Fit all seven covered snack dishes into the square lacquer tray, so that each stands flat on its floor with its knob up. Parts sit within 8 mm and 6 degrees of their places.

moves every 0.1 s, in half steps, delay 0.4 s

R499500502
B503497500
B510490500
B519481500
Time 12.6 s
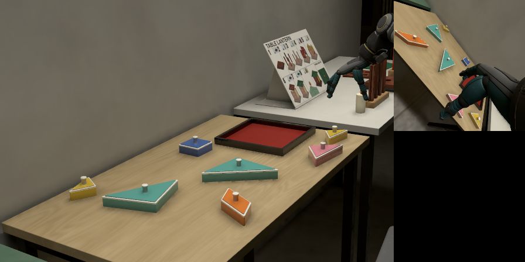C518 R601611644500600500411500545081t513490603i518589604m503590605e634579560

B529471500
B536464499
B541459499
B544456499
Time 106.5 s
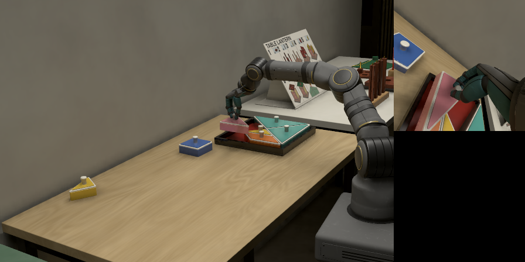C518 R527651740500600507440494579006t512529604i518548605m503548606e605609667

R500520500
R500520500
R500520500
R500518500
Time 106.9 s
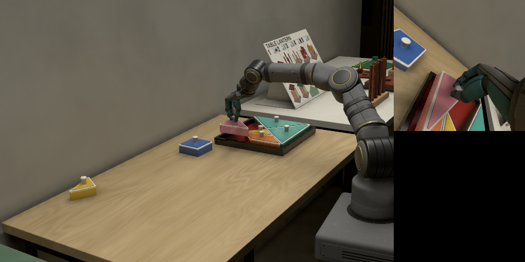C518 R526654740502600509439494579006t512529604i518548605m503548606e605609667

R498518499
R498516499
R500512500
R500506500
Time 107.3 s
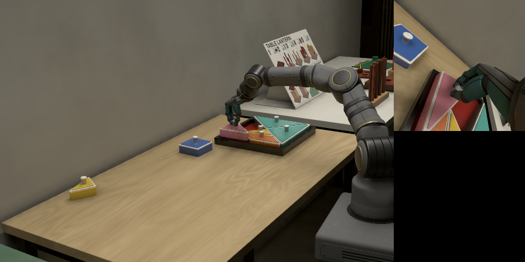C518 R526658740502600509439494579006t512529604i518548605m503548606e605610667

hold
R500500500
hold
hold
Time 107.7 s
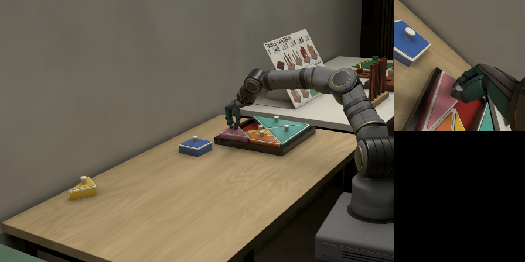C518 R526661740502600509440494579006t512529604i518548605m503548606e605611668

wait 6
R498498499501500498500
R498500499
R498502499503502499500
R499502497
hold
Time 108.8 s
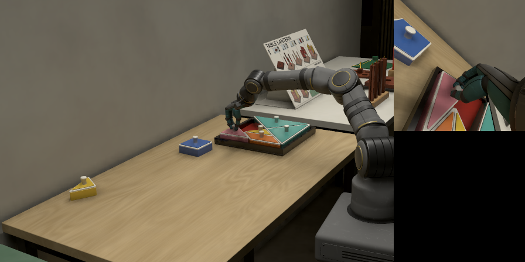C518 R526661740502600509439494579006t512529604i518548605m503548606e605611668

R500500500
hold
hold
hold
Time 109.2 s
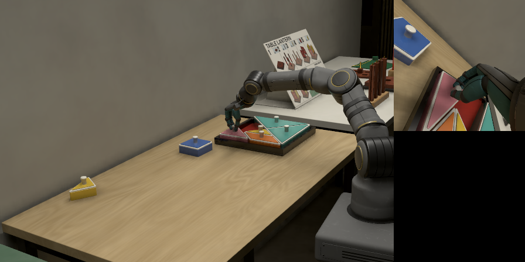C518 R526662740503599511440493580006t512529604i518548605m503548606e605610667

R500500500t500506498i500498499m500496498
Rt500499500i500499500m500499500
Ri500501500m500501500
Rt500498500i500502500m500502500
Rt500498500i500503500m500503500
Rt500497500i500503500m500503500
Rt500492500i500509500m500510499
Rt500491500i500509500m500511499
Rt500493500i500508500
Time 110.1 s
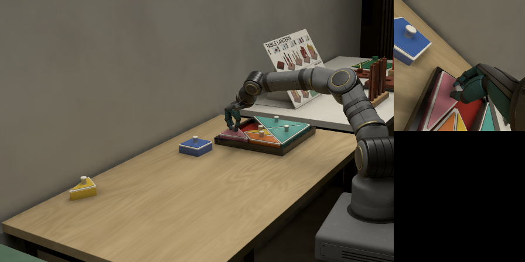C518 R526662740503599511440493580011t513527604i518550605m503550606e604610667

Rm500504500
hold
hold
hold
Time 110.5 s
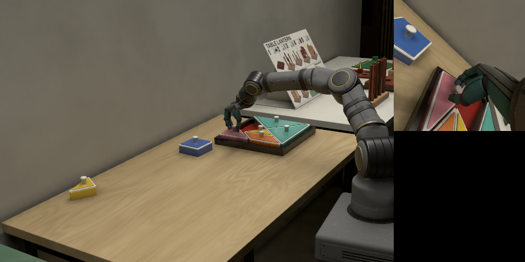C518 R526662740503599511440493580029t512519604i518559605m503561605e604610667

hold
R500492500
R500480500
R500460500
R496446495500498500500
R476442485500494500500
R455448474500488500500
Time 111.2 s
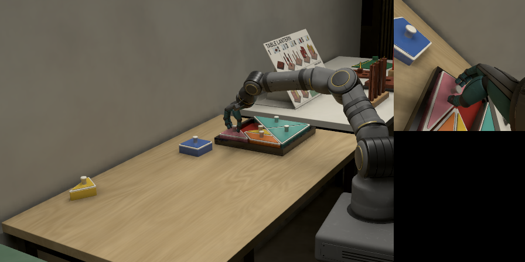C518 R526661740503599511440493580032t512517604i518561605m503562605e604610667

R437466465497482501500
R431484460497480501500
R426496460496480503500
R424498460496480503500
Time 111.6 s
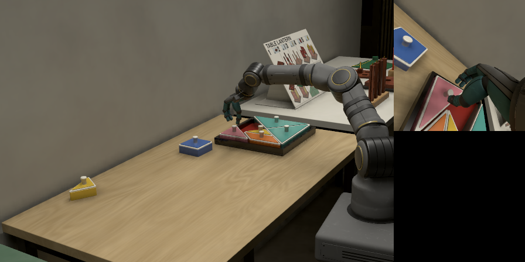C518 R524652738502599511438493578032t512517604i518561605m503562605e602609666

R424498460496480503500
R426500460497480501500
R429504459499480502500
R434512462498480504500
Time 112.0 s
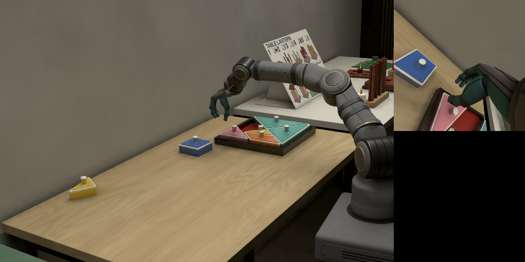C518 R511649731500600509429494571032t512517604i518561605m503562605e594612666

R452528471498486504500
R472544484499492502500
R489546494500496500500
R496534498
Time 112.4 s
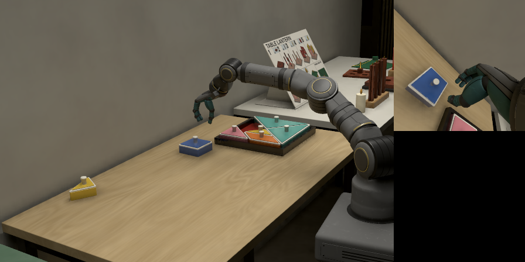C518 R497650724499600507421495561032t512517604i518561605m503562605e585617664

R498518499
hold
hold
hold
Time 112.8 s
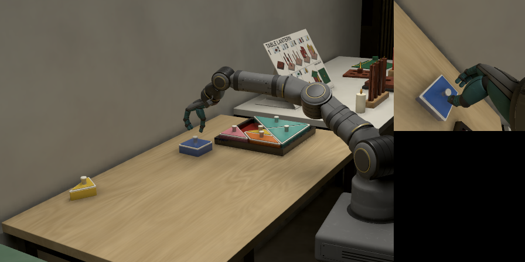C518 R492657721497600506418494556032t512517604i518561605m503562605e584620665

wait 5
R502502501
R501506503
R499512502
R499518502
R499520502
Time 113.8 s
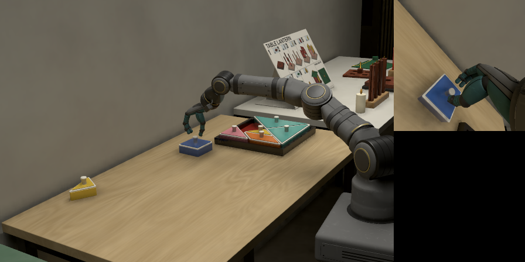C518 R492658720497600506418494556032t512517604i518561605m503562605e584620665

R502520501
R500516500
R500512500
R500506500
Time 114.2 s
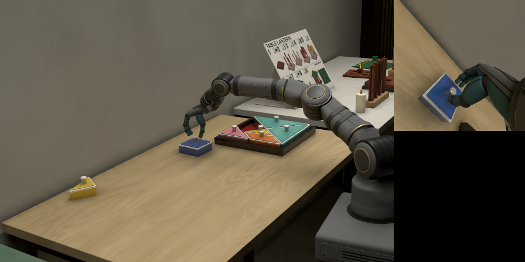C518 R492661721497600506418494556032t512517604i518561605m503562605e584621666

hold
hold
hold
Rt500505500i500496500m500495500
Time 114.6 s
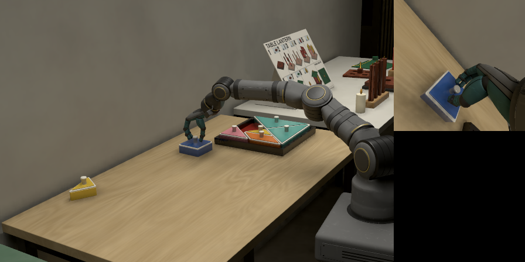C518 R492664721497600506418494556032t512517604i518561605m503562605e584622666

hold
Rt500505500m500495500
Rt500504500i500496500m500495500
Rt500504500m500495500
Rt500504500i500496500m500495500
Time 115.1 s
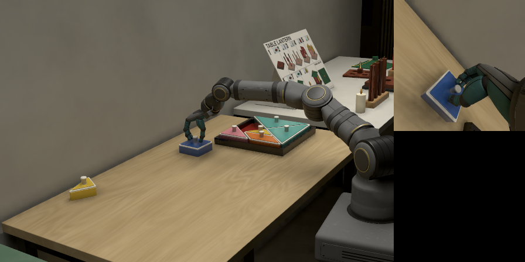C518 R492664721497600506418494556026t512520604i518559605m503559605e585622666

Rt500504500i500496500m500495500
Rt500504500i500496500m500495500
Rt500504500i500496500m500495500
Rt500501500i500496500m500495500
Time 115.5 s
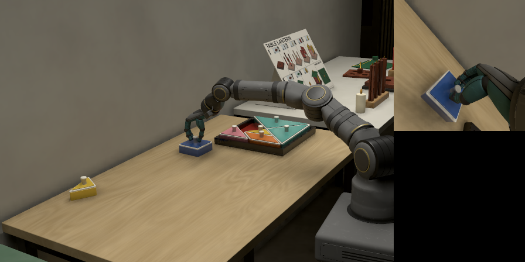C518 R492664721497600506418494556016t513525604i518555605m503553605e585622666

Rt500499500i500496500
Rt500504499i500499500m501499499
Rt501509497i500497498m501499498
Rt501514496i499495498m501498498
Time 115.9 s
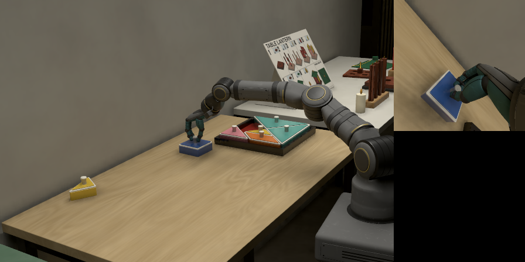C518 R492664721497600506418494556009t513527605i518550605m503548606e585622666

Rt501512496m500497498
Rt501510497m500496498
Ri500494498
Rt500506498i500496498m500497499
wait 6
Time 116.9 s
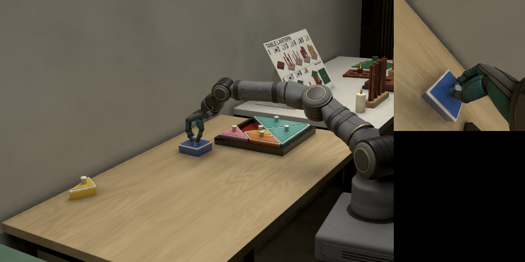C518 R492664721497600506418494556007t513529604i518550605m503548605e585622666

hold
R500494500
R500488500
R500478500
R500466500
R500452500
R503440499
R510432503500504500500t500508498i500495499
R519430507500508500500t500509497m500496498
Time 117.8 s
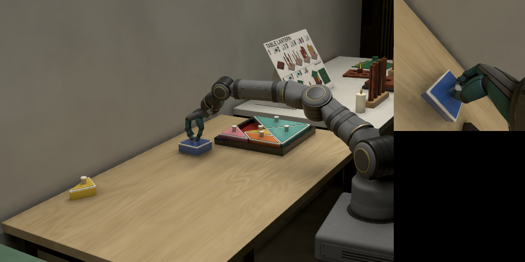C518 R492662721497600506418494556007t513529604i518550605m503548605e584621666

R535446520500514500500i499494498
R549466532500520500500t501510497i499494498
R559484539500524500500
R560492540502526501500
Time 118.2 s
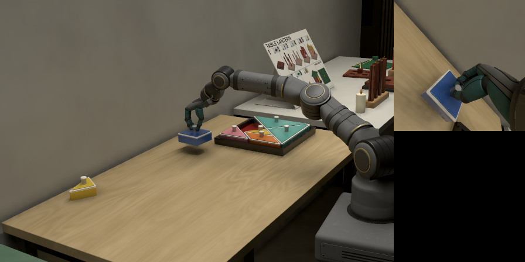C518 R493651721497600506418494557007t513529604i518550605m503548605e582618663

R561496538502526501500
R561496538500526500500
R562494541500524500500
R562494541500524500500
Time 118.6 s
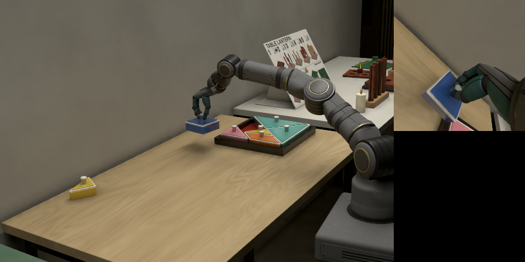C518 R502645727498600507426494567007t513530604i518550605m503548605e588614664

R562494541501524498500
R563496539501526498500
R563498539500526500500
R563496539500526500500
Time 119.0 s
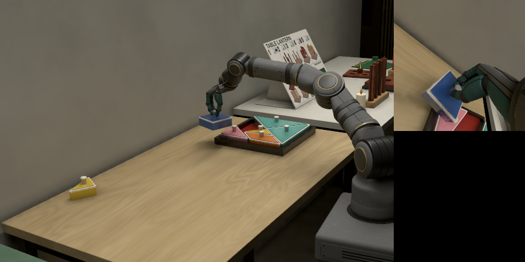C518 R513645734499600507438493578007t513530604i518550605m503548605e595611665

R561496538500526500500e515488497
R559496539502526501500
R558496537502524501500
R556498536501524498500
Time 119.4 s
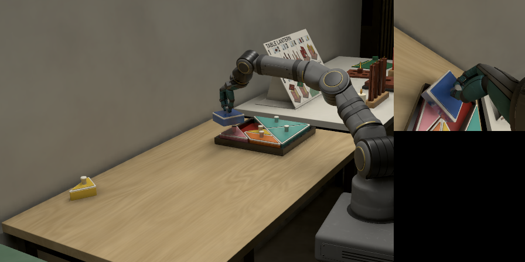C518 R524645742500600508451493587007t513530604i518550605m503548605e599610666

R551506533501520498500
R540518527500516500500
R525526517502510501500
R510530507
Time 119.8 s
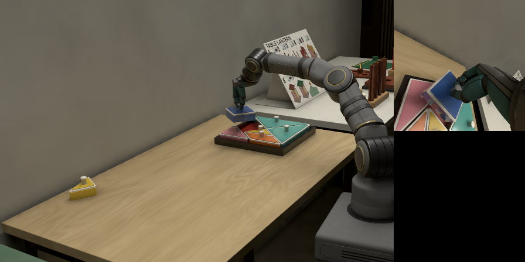C518 R535644749501600508466493594007t513530604i518550605m503548605e601608666

R502526501t500509497
R500518500
R501508498
hold
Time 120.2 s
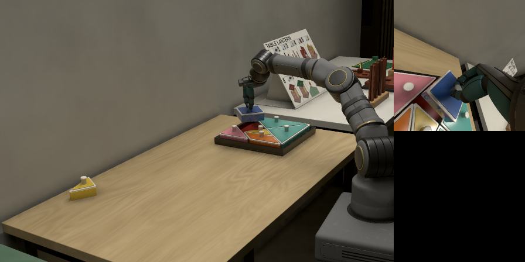C518 R542648753502600508475492596007t513530604i518550605m503548605e603609667

hold
hold
hold
hold
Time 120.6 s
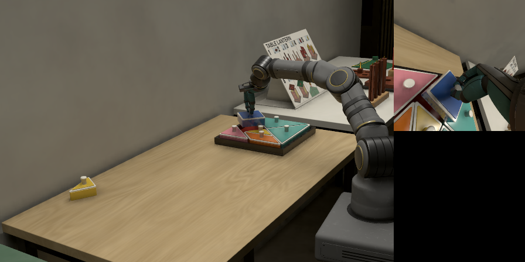C518 R542651753502600509475492596007t513530604i518550605m503548605e604609667

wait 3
R499500502
R499504502498498499500
R498508504498496499500
R495512504497494501500
R498516504
R499520502
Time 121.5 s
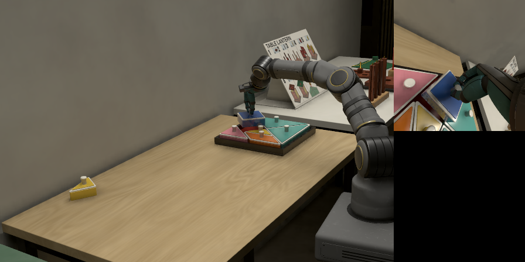C518 R542651753502600509475492596007t513530604i518550605m503548605e604610667

R500520500
R500520500
R500520500
R501520498
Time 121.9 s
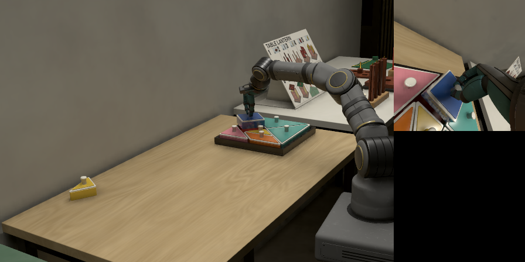C518 R542654754501600507472493596007t513530604i518550605m503548605e604611668

R501518498
R499516497
R499512497
R501508498
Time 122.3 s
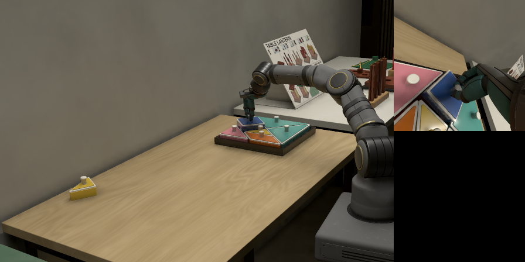C518 R542658754501600507472493596007t513530604i518550605m503548605e604612668

hold
hold
hold
hold
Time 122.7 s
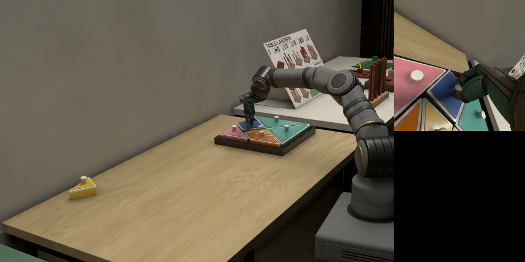C518 R541661754501600507472493596007t513530604i518550605m503548605e605612669

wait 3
Rt499509498i500493498
hold
R498500499499500497500
R499500497
R499502497
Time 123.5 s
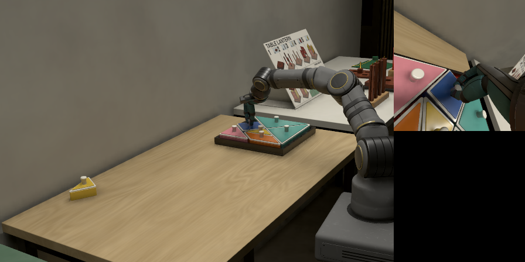C518 R542662754501600507472493596007t513530604i518550605m503548605e605612669

R502502496500498500500
hold
hold
hold
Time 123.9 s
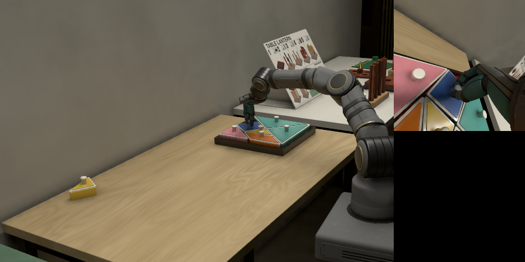C518 R542662753502600507472494596007t512529605i518549605m503548605e604612669

R498500499t501507497i499495498m501497499
Rt500503499i500498499m500499499
Rt500499500i500501500m500501500
Rt500499500i500501500
Rt500498500i500502500m500502500
Rt500498500i500502500m500502500
Rt500495500i500505500m500506500
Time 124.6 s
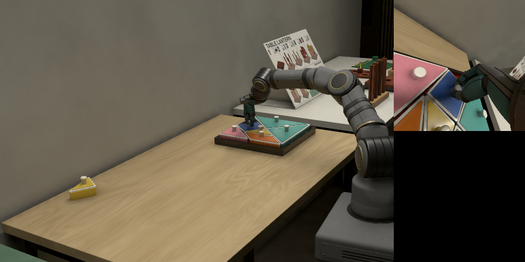C518 R542662753502600507471494596010t512528605i518551605m503549605e605612669

Rt501490500i500510500m500511499
Rm500511500
Rm501507500
hold
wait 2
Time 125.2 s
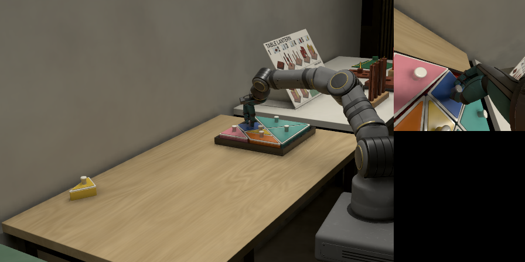C518 R542662753502600507471494596024t512521605i518558605m503557605e605612669

Ri499500500
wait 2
R500490500
R498480499
R498466499
R498458499
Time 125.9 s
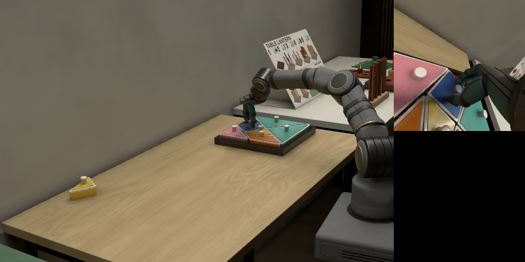C518 R542662753502600507471494596032t512517605i517562605m504562605e605612669

R500450500
R501450498
R501458498
R499468497
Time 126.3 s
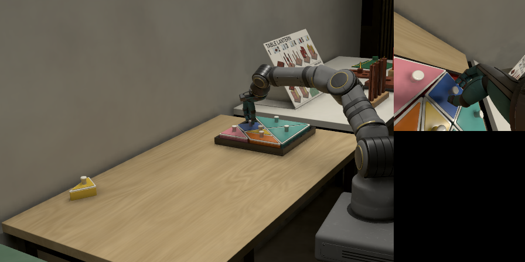C518 R541657753502600507471494596032t512517605i517562605m504562605e604611668

R500482500
hold
hold
hold
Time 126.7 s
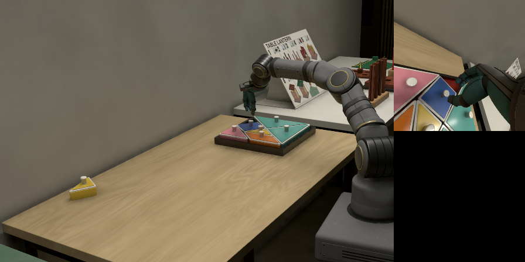C518 R542649753502600507471494596032t512517605i517562605m504562605e604610667

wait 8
Re498488499
Re500480500
R498500499e504474502
Re505474503
